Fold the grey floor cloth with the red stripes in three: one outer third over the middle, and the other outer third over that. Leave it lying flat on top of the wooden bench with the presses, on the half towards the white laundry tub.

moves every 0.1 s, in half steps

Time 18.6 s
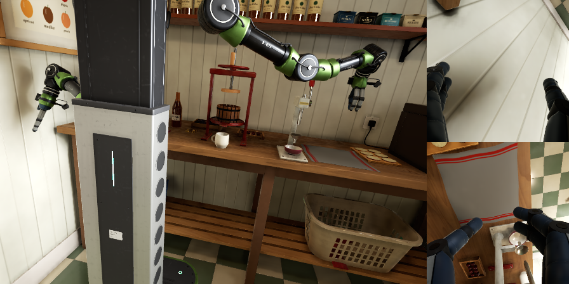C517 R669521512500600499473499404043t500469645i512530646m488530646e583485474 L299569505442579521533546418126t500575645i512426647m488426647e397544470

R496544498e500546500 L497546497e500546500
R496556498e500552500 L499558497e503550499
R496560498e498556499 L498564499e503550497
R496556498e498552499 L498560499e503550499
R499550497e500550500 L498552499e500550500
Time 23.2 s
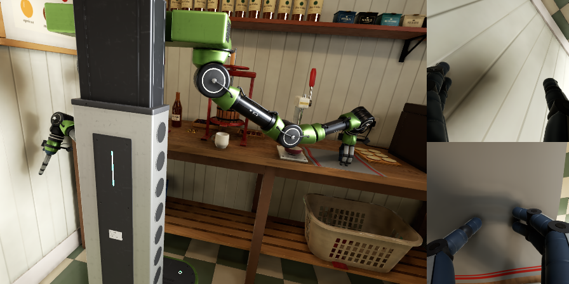C517 R666584497501600500474500403042t500468646i512528646m488527646e579550466 L299622505442579521533546418126t500575645i512426647m488426647e397598470

R488510456i500505501m500506502
R492510477499498502500
Rm500507502
R498510495
Rm500508501
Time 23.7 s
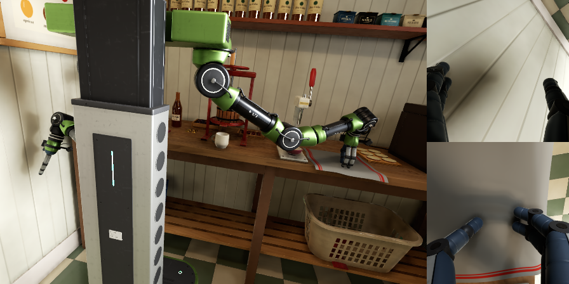C517 R665584492500600499475499403042t500470646i512530647m488528647e579552464 L299622505442579521533546418126t500575645i512426647m488426647e397598470

Rt500501499
Rm500508501
Rt500500499
R498506495503500499500t500499500
R496488494510500498500
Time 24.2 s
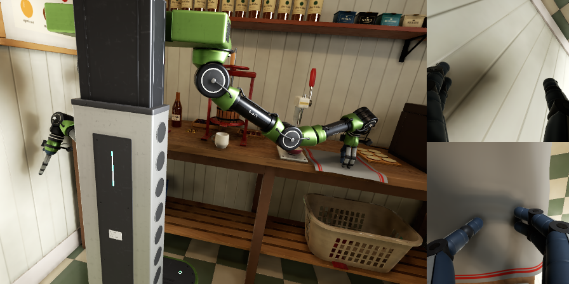C517 R665584492500600499475499403043t500470645i512531647m488531647e579552464 L299622505442579521533546418126t500575645i512426647m488426647e397598470

R493472491521500496500
R487464486531498494500t500499500i500501500
R476466481538498492500i500498499m500497499
R463474474541498491500i500497499m500495499
R455480468541498491500m500495499 L498502499
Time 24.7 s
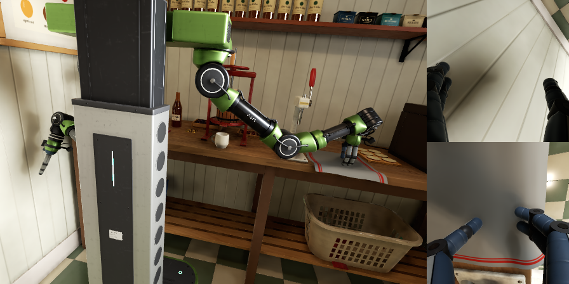C517 R662579489505598521476522405046t500469645i512531647m488533647e574559456 L299621505442579521533546418126t500575645i512426647m488426647e397598470

R448486463541498491500
R447492460541498491500
R447498460543498492500m500499500
R449502461543496492500
R448506458543496492500
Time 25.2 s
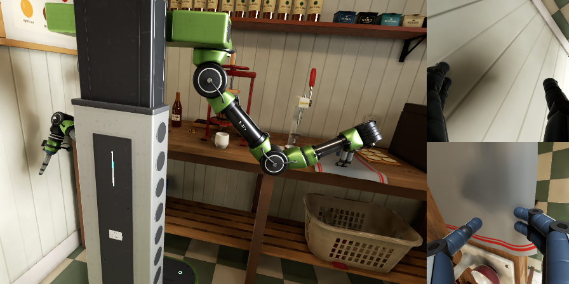C517 R651577481512585551480552417044t500469645i512530646m488530647e562573446 L299621505442579521533546418126t500575645i512426647m488426647e397598470

R447510456541498491500
R448514454541498491500
R452516456541498491500
R460520461541498491500
R470522468541498491500
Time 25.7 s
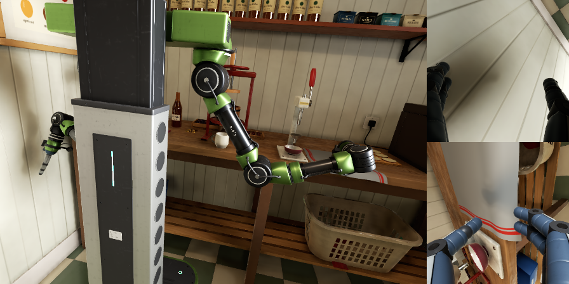C517 R640580472516564575487577438044t500469645i512530646m488530647e549583440 L299621505442579521533546418126t500575645i512426647m488426647e397598470

R482528477541498491500
R490534483541496491500
R497542488541496491500
R498544490538498492500
R498532495526500496500
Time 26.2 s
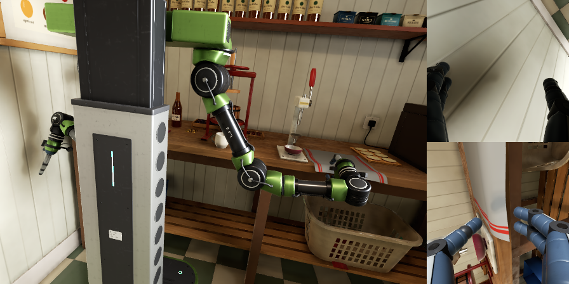C517 R638587469518535592494593465044t500469645i512530646m488530647e544585438 L299621505442579521533546418126t500575645i512426647m488426647e397598470

hold
hold
hold
hold
hold
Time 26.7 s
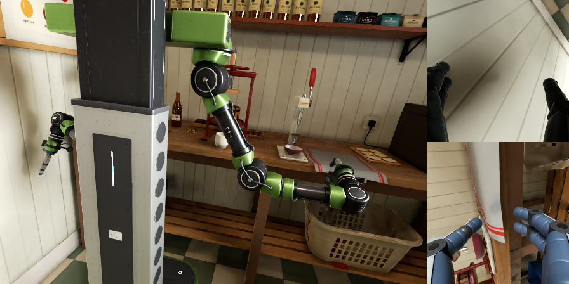C517 R638589469518531593494595470044t500469645i512530646m488530647e544585437 L299621505442579521533546418126t500575645i512426647m488426647e397598470

hold
R499500502
hold
hold
hold
R501500509
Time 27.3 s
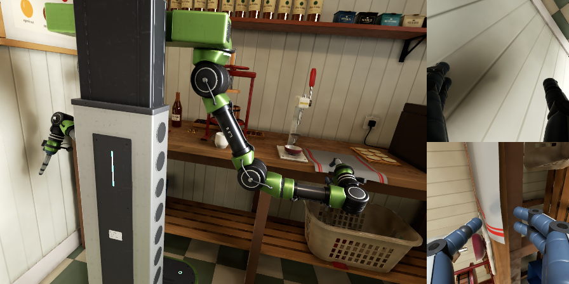C517 R638589469518531593494595470044t500469645i512530646m488530647e545585438 L299621505442579521533546418126t500575645i512426647m488426647e397598470

R502502520
R504502528
R503504529
R503504529
R502504527
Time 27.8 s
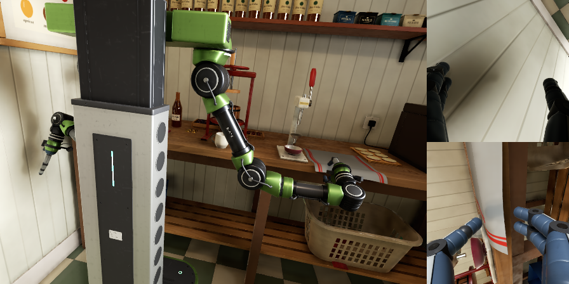C517 R639590475518531593494595470044t500469645i512530646m488530647e545585440 L299621505442579521533546418126t500575645i512426647m488426647e397598470

R501502518
hold
hold
hold
Rt500508500i500491500m500491500
Rt500512502i500490501m500490501
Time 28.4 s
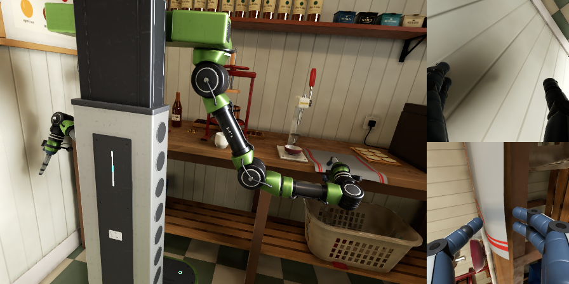C517 R639591477518531593494595470037t500472645i512526647m488526647e545585441 L299621505442579521533546418126t500575645i512426647m488426647e397598470

Rt500512501i500490500m500490500
Rt500513500i500489500m500489499
Rt500515498i500489499m500488499
Ri500489498m500488498
Ri500489498m500489498
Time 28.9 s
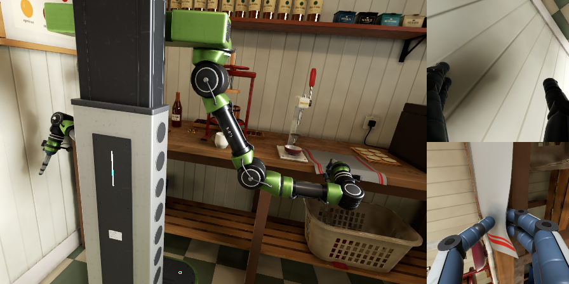C517 R639590476519530593494595470005t500489646i512511646m488510646e545585440 L299622505442579521533546418126t500575645i512426647m488426647e397598470

Ri500492498
hold
hold
R498500504
hold
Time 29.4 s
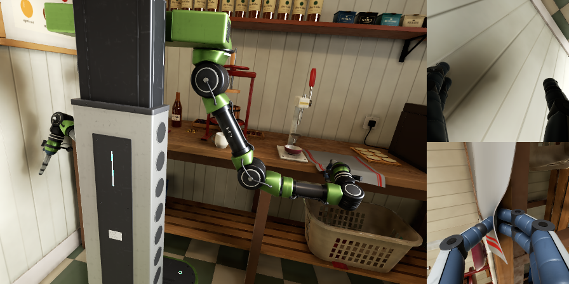C517 R639590476518530593494595470001t500490646i512508646m488508646e545585440 L299621505442579521533546418126t500575645i512426647m488426647e397598470

hold
hold
hold
R499484506486500503500
R500468511472500505500
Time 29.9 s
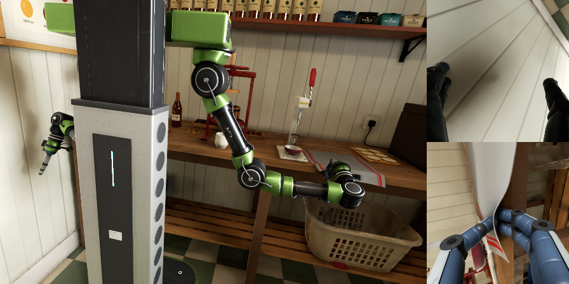C517 R639589476518535592493594466000t500490646i512508645m488508646e545585440 L299621505442579521533546418126t500575645i512426647m488426647e397598470

R501456513463500506500
R501456513460500507500
R502458512460500507500
R502460512459500509500
R501464513459500509500
